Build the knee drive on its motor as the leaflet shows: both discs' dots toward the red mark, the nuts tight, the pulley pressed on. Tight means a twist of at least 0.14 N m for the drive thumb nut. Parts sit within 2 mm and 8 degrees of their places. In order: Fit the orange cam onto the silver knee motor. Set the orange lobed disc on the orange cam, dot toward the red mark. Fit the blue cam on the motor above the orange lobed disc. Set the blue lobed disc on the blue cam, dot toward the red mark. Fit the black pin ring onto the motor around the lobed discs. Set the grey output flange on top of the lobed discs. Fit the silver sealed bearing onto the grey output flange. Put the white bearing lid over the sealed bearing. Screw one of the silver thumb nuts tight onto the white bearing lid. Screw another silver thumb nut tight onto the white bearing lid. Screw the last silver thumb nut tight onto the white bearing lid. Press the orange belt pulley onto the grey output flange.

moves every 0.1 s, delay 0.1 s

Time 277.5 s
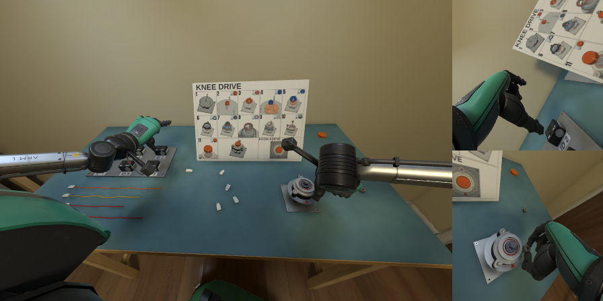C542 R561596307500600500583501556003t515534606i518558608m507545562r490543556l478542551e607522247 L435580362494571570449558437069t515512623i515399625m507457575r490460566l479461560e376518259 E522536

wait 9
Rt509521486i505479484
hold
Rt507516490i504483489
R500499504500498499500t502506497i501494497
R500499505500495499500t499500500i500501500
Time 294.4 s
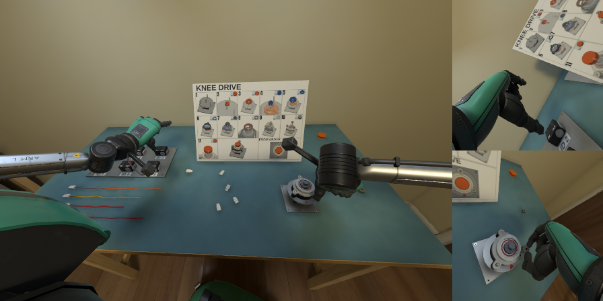C542 R561596307500600500583500556003t514534607i518558609m506545562r490542556l478541551e607522247 L435581362494571570449558437069t515512623i515399625m507457575r490460566l479461560e376518259 E522536

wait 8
Rt512523483i506478484
Rt509519488i504483488
R498502504500497500500t503507497i501493497
R497502505500495500500t499499500i500501500
R497502505500495500500t500498500
Rt500497500i500502500
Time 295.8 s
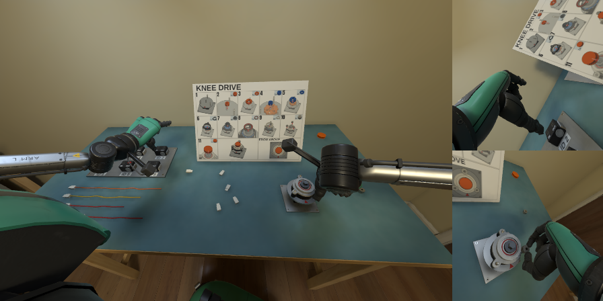C542 R561596308500600500580500559003t513533607i518559609m506545562r490542556l478541551e608522247 L435580362494571570449558437069t515512623i515399625m507457575r490460566l479461560e376518260 E522536

R498501503500498500500i500502500
Rt502495501i499506499m500500502r500499501l500499501
Rt503496500m500499506r500497503l500499504
Rt505497499i500503499m500500507r500498506l500499503
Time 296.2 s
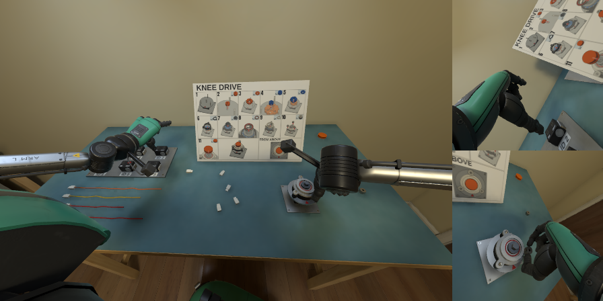C542 R561597308500600500579500561008t513530607i518561609m506545563r490542556l478541551e608523246 L435581362494571570449558437069t515512623i515399625m507457575r490460566l479461560e376518259 E522536

Rt503501499m500500506l501499506
Rt502503499m500500506r500500503
Rr500500502l501499504
Rr500500502
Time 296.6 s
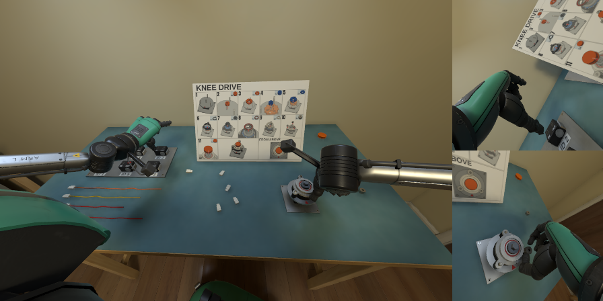C542 R561597308500600500579500561011t517529607i518565608m506544572r490540562l479539558e608523246 L435581362494571570449558437069t515512623i515399625m507457575r490460566l479461560e376518259 E522536

Rm500500502r500500502
Rm500500501r500500502
Rr500500502
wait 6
Rt500501500
hold
hold
hold
Rt500501499
hold
hold
hold
hold
hold
R501499499499477500500i500499500e512496481
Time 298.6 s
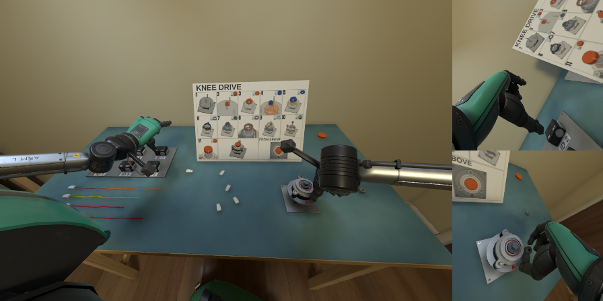C542 R561597308500600500579500561010t517530606i518565608m506544574r490540566l479539559e608523247 L435581362494571570449558437069t515512623i515399625m507457575r490460566l479461560e376518259 E522536

R502499499499454501500t500501500
R503499499500443501500e527501449
R502499500501446501500t500500501i500497500
R501499501501465501500i500495500
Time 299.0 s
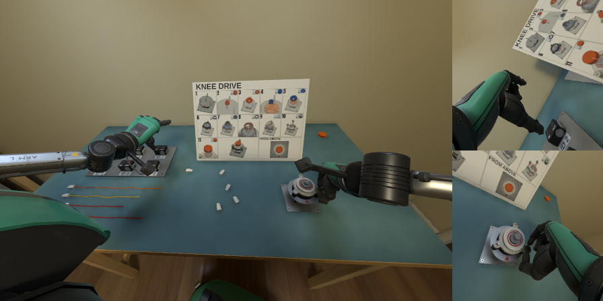C543 R561595308501600499528501596009t518530606i518564608m506544574r490540566l479539559e615520233 L435579362494571570449558437069t515512623i515399625m507457575r490460566l479461560e376517259 E522536

Rt500499500i500495500
Ri501495500
R499499500i501495500
Ri500497500
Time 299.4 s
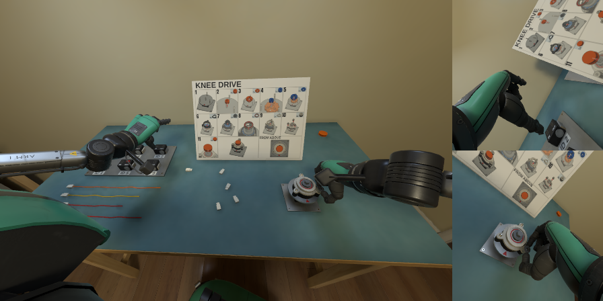C543 R561595308500600500507500600007t517529606i518559608m506544574r490540566l479539559e618521225 L435579362494571570449558437069t515512623i515399625m507457575r490460566l479461560e376517258 E522536

Rt501509497i501492495m500500499r500501499l500500499
Rt502518491i503484488m500500497r500500497l500500498
Rt503524486i505479483l501500497
Rt503523487i505479484m500500497r500500497
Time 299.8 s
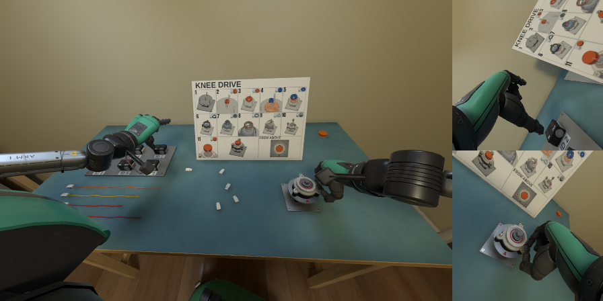C543 R561595308500600500508500600004t518531606i518558608m506544573r490540565l479539558e618521225 L435579362494571570449558437069t515512623i515399625m507457575r490460566l479461560e376517258 E522536

R499500500500501500500t503524486i505477483m500500497r500500497l501501497
R499500499500510500500m500500497r500500497
R500501499500519500500m500500497r500500497l500500498e494496514
R500501499500524500500i506476482m500500497r500501497l500500498
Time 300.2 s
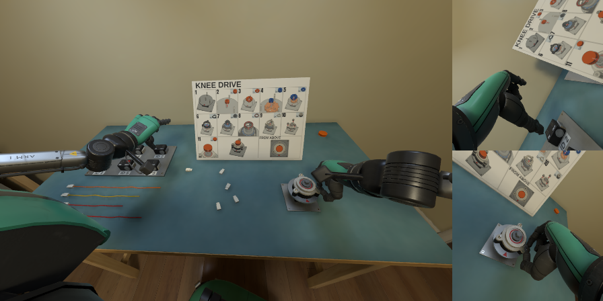C543 R561594308500600500517500599003t516533607i518558609m506544569r490540560l479540555e618522226 L435579362494571570449558437069t515512623i515399625m507457575r490460566l479461560e376517258 E522536

R500501499500525499500
R500501499499525499500t506523485m500500497r500501498l500501498
R501501499499525500500
R500501499500525500500e487498523
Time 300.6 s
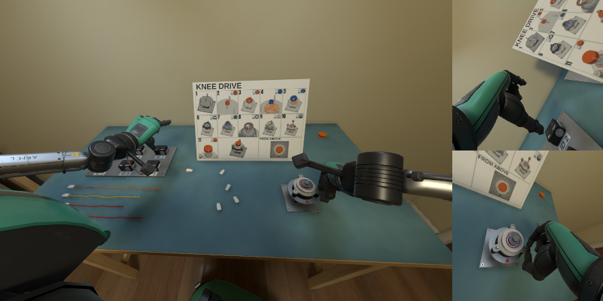C543 R561595308500600500550500586003t513533607i518558609m506544565r490541558l479540552e614521235 L435580362494571570449558437069t515512623i515399625m507457575r490460566l479461560e376518259 E522536

R500501499500525499500t508523484m500501498r499501499l500501499
R499501499499525499500
R499501499499524499500
R499501500500515500500t510523484r500501499
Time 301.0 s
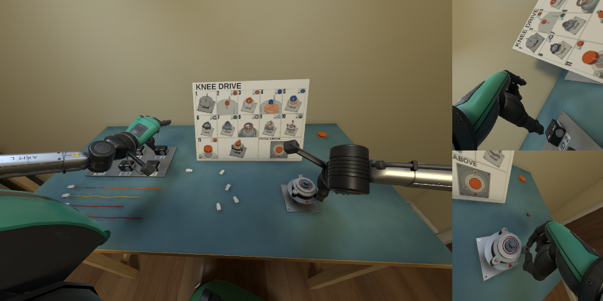C542 R561595307500600500575500567003t512533607i518558609m506545563r490542557l478541552e609521244 L435580362494571570449558437069t515512623i515399625m507457575r490460566l479461560e376518259 E522536

R499501500500506500500
hold
hold
hold
hold
